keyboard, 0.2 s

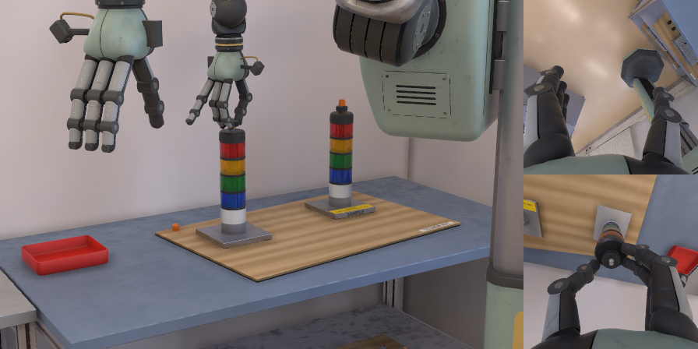R -69 336 1847, 0 100 0, -64 0 -77, 31, tips 0 -25 145, 23 24 147, 0 24 147, -23 100 131. L -170 203 1069, 0 100 0, 40 0 92, 126, tips 0 76 145, 23 -74 147, 0 -74 147, -23 -74 147. Base. Camera 608, 0 24 97, 100 0 0

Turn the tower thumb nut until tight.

R> a1 s3 q25 x1 ring 0 1 -1
